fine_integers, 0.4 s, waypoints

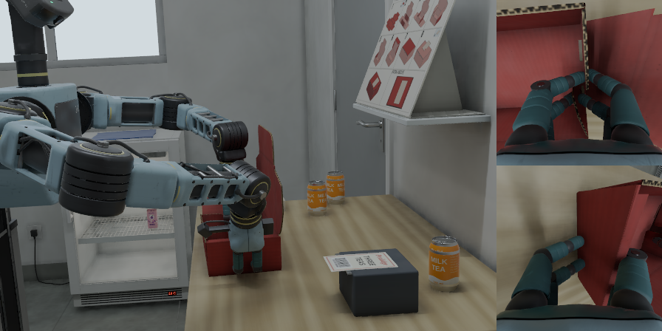R 467 -125 20, -2 48 -88, -7 87 48, 9, tips 19 -1 127, 19 25 129, -19 24 129, -19 1 124. L 456 103 36, 1 0 -100, 1 100 0, 0, tips 18 16 133, 19 2 123, -19 -10 127, -19 4 123. Base. Camera 429 -1242 433, 5 98 -18, 100 -6 -5
46654,-12475,1975,1114,-30346,-7820,929,1861,-83,12686,1857,2465,12879,-1857,2418,12886,-1857,147,12376,45615,10250,3604,168,31341,-25,0,1841,1574,13271,1857,159,12339,-1857,-969,12683,-1857,429,12334,0,0,0

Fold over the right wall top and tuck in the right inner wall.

46600,-12400,746,1141,-30231,-7837,0,1860,-199,12691,1857,1878,12864,-1857,1790,12789,-1857,137,12479,45649,10167,3248,240,31416,-47,41,1838,943,13100,1857,1361,11474,-1857,814,11722,-1857,-957,11570,-3,-9,-3
